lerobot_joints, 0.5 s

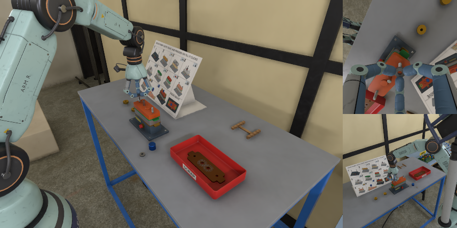R joints -37 31 84 -3 61 24, 444 332 134, -1 1 -100, 97 24 -1, 16, tips 0 -17 132, 14 8 132, -13 7 132. Torso joints 307. Base. Camera 201 -495 568, 36 76 -53, 89 -45 -4
{"j1.pos": -36.7, "j2.pos": 30.6, "j3.pos": 84.4, "j4.pos": -3.1, "j5.pos": 60.8, "j6.pos": 24.1, "grip.pos": 11, "thumb_x.pos": 0.0, "thumb_y.pos": -16.7, "thumb_z.pos": 131.9, "index_x.pos": 13.9, "index_y.pos": 7.8, "index_z.pos": 131.9, "middle_x.pos": -13.2, "middle_y.pos": 7.2, "middle_z.pos": 131.8, "t1.pos": 307.1, "forward.pos": 0.0, "left.pos": 0.0, "turn_left.pos": 0.0}

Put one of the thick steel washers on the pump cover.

{"j1.pos": -36.7, "j2.pos": 30.9, "j3.pos": 84.9, "j4.pos": -3.2, "j5.pos": 59.8, "j6.pos": 24.1, "grip.pos": 1, "thumb_x.pos": 0.0, "thumb_y.pos": -11.7, "thumb_z.pos": 128.8, "index_x.pos": 6.9, "index_y.pos": 3.8, "index_z.pos": 127.7, "middle_x.pos": -5.3, "middle_y.pos": 3.3, "middle_z.pos": 126.8, "t1.pos": 307.1, "forward.pos": 0.1, "left.pos": -0.1, "turn_left.pos": 0.0}
